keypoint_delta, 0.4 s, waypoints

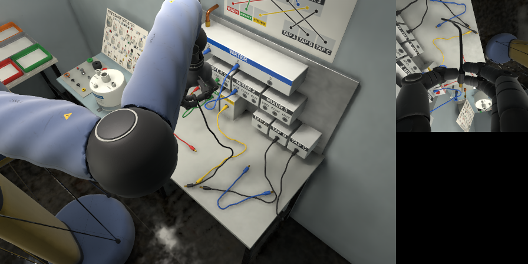R -51 713 665, -3 99 10, -93 0 -37, 7, tips 0 -17 158, 15 10 160, -15 14 160. Base. Camera 1961, -5 80 60, 100 6 0

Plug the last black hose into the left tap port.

R482434520506501490516501513t500508495i500493496m500494496 B500500500
